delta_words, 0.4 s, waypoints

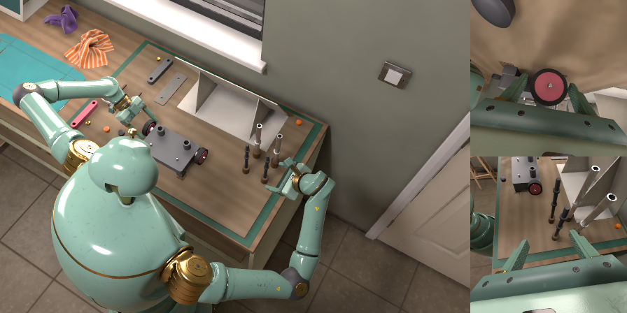R 141 1259 620, -51 70 50, 51 -21 83, 81. L -336 1400 902, 60 71 -36, 52 -1 85, 80. Base. Camera 2248, 0 88 48, 100 0 0

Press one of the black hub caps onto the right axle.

R left 11 up 12 away 3 tipnear 1 ccw 1 tipleft 1 close 33 L left 6 up 6 away 4 tipaway 0 B500500500
